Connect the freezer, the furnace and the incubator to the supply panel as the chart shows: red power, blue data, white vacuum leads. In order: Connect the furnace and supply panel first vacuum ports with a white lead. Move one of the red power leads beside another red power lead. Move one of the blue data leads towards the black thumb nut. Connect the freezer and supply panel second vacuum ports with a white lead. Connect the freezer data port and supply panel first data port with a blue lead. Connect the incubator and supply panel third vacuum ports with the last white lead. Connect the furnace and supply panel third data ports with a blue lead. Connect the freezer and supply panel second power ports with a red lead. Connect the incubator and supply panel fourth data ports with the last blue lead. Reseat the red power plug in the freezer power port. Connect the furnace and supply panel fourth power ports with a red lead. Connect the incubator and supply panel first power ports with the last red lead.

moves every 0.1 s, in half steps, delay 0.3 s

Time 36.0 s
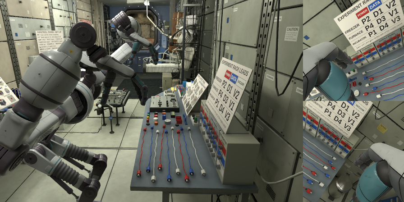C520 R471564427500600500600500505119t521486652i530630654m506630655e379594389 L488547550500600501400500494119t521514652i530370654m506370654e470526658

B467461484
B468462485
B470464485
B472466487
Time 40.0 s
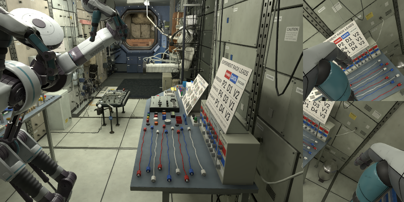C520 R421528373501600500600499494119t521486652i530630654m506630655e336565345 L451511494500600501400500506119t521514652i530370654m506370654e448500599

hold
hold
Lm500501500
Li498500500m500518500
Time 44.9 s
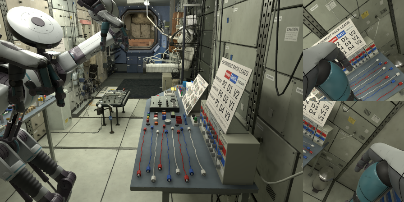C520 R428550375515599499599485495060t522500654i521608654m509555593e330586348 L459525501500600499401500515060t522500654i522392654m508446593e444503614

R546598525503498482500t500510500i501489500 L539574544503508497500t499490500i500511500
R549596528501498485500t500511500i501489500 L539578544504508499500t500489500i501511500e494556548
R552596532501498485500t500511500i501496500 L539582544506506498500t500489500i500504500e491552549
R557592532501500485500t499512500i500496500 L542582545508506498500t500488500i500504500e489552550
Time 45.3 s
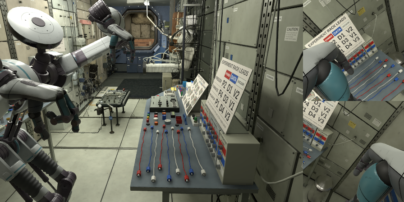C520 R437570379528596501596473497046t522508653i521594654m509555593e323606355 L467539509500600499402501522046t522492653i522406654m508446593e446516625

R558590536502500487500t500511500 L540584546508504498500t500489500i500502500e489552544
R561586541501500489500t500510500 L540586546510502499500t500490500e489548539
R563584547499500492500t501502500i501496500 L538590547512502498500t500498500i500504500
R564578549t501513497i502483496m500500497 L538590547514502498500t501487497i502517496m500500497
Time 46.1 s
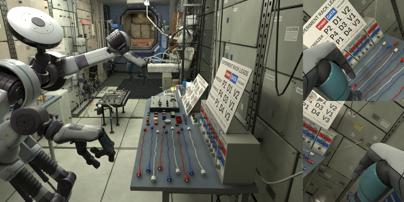C520 R461605394540592502592460497013t522532652i524577653m509555591e320623365 L483573528503599512404499528014t522468652i524423653m508446592e443537642

R566560563489504506500t500501500 L537596545520496496500
R562554562488504508500e592482485 L534590542519496494500i499494501
R556550558486504509500e594496497 L531586538517496495500t500502500
R551546555484506509500e601534527 L531582536517496495500
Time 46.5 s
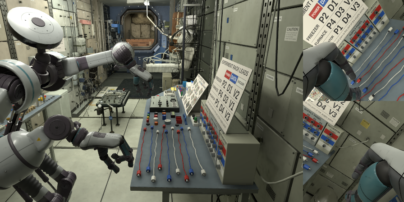C520 R475618406539592497592461498019t521530654i523585655m509555593e331623363 L491592538505597524404498526013t522466653i523420654m508446592e441545645

R551546559481506512500e613562550 L530584535519494494500
R552544565478506516500 L529588533521494493500
R551544568473506519500 L531590532522494495500e517528480
R545546569471506520500 L533592531522494495500e518528477
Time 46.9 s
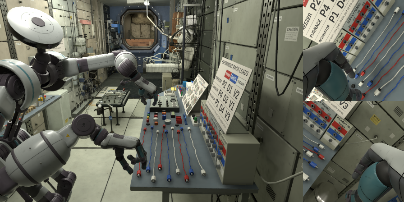C520 R486629418533593486594467498018t521531653i522585655m509555593e350625364 L497610546507593536403498523018t521469653i523416655m508446593e442552646

R538542568467506521500 L530584528519494494500e517530476
R532540561467506521500 L524580524517494495500e517534476
R527536557466506519500 L523572518517496495500e519528473
R521536552466506519500 L520566517515496495500
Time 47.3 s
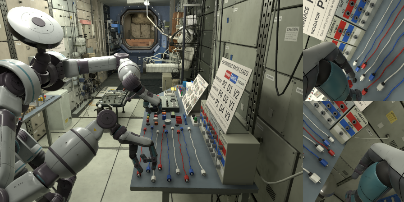C520 R495638431520593468598479499018t521531653i522585655m509555593e375635376 L504627553508586550402498518018t521469653i523416655m508446593e445558642

R517530545468506519500 L519556513513496496500
R512526538474506517500 L514548510511498496500
R509520527478504511500 L511536507508498498500
R505512517485502507500 L508522504506500498500
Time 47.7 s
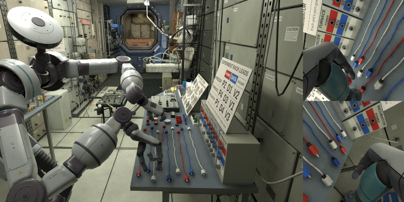C520 R499645441505584446600493498018t521531653i522585655m509555593e395639390 L508641558508580559401499514018t521469653i523416655m508446593e449564637

R501506508493500504500
L500502500
hold
R500500500
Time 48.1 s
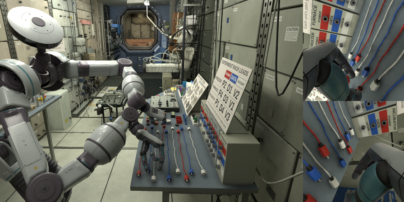C520 R501648446498576436600500496018t521531653i522585655m509555593e404639399 L511648559508577564401500513018t521469653i523416655m508446593e450568634

hold
Le497514503
Le492538507
Le487556511
Le485562511
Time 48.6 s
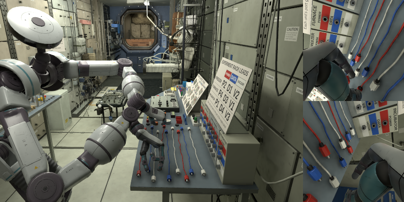C520 R501648446497576435600500496018t521531653i522585655m509555593e405639399 L511648559509577564401500514018t521469653i523416655m508446593e450568634

Le485558507
Le483562505
Le482560504
Le482562502
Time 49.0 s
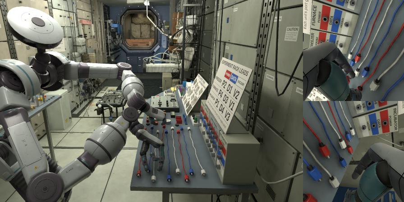C520 R501648446497576436600500496018t521531653i522585655m509555593e405640399 L511647559509577564401500514018t521469653i523416655m508446593e448578636

Le483558499
Le480560498
Le480560496
L499502503e482556495
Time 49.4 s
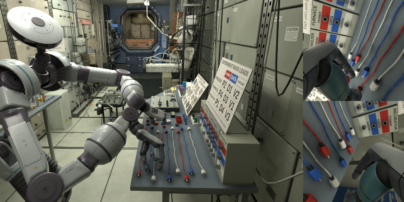C520 R501648446497576436600500496018t521531653i522585655m509555593e405639399 L511648559508577563401500514018t521469653i523416655m508446593e445590637

Le488536495
hold
hold
hold
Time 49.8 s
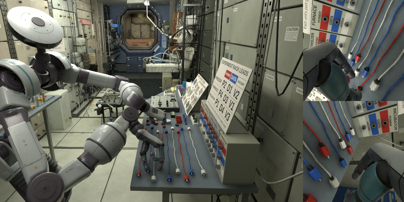C520 R501648446497576436600500496018t521531653i522585655m509555593e405639399 L510648559508577563401500514018t521469653i523416655m508446593e441601636

hold
hold
Re508480485
Re517458469
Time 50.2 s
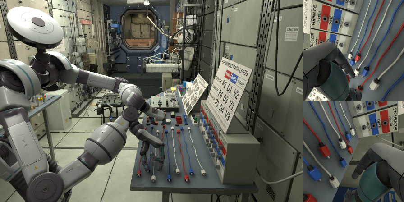C520 R501648446497576436600500496018t521531653i522585655m509555593e405639399 L510648559509577564401500514018t521469653i523416655m508446593e440603636

Re523442459
Re523440461 L500500500500498500500
Re522440464
Re521440468
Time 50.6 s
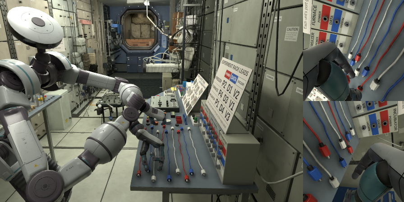C520 R501648446498576435600500496018t521531653i522585655m509555593e406636396 L510648559509577564401500514018t521469653i523416655m508446593e440603636

Re522438470
Re522438472
Re522440476
Re520438479
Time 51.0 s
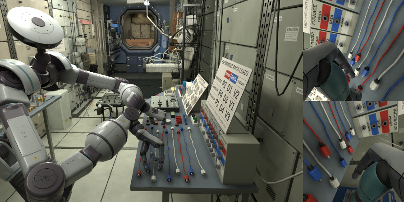C520 R501648446498576435600500497018t521531653i522585655m509555593e411624389 L510648559508577564401500513018t521469653i523416655m508446593e440603636

Re519438479
R499500498e520440483
Re513460489
hold
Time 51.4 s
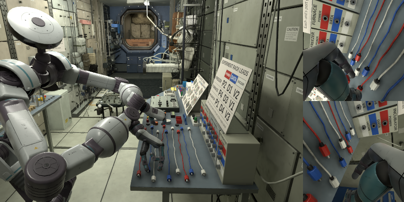C520 R501648446498576435600500497018t521531653i522585655m509555593e415611384 L511648559508577564401500513018t521469653i523416655m508446593e440603636

hold
hold
R503520503500504500500 L498524501500496500500
R506542506500506500500 L496546501501494502500
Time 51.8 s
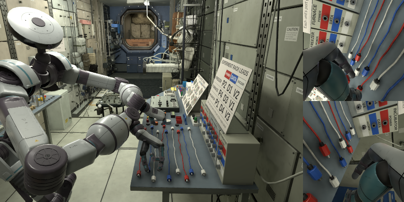C520 R501648446498576435600500497018t521531653i522585655m509555593e418603382 L510648559508577564401500513018t521469653i523416655m508446593e440603636

R506558506500506500500 L497566503501494502500
R505554503 L499562503500496500500e493522492
R501546502 L498554501
R500532500501500497500 L498536501
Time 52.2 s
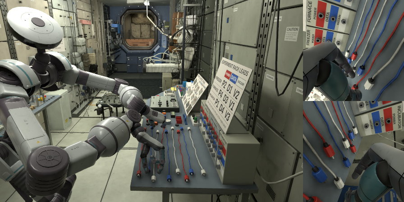C520 R501653447496576436600500494018t521531653i522585655m509555593e419605383 L510653560506576564401499510018t521469653i523416655m508446593e440606635

R498520501 L498520501500500500500
hold
Li500499500
hold
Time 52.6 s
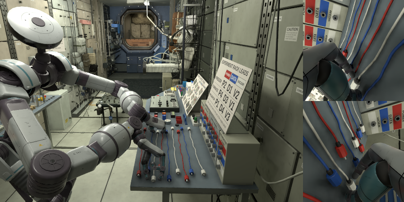C520 R502662447496577436600500493018t521531653i522585655m509555593e418610385 L510663560505576564400499509018t521469653i523416655m508446593e438610634

hold
Rt500504500i500496500 Lt500496500i500503500
R500502500499498503500t500506500i501494500 L502504499501502502500t500495500i500504500
hold
Rt500505500i501492500 Lt500496500i501505500
Rt500505500i501491500 Lt500496500i501505500
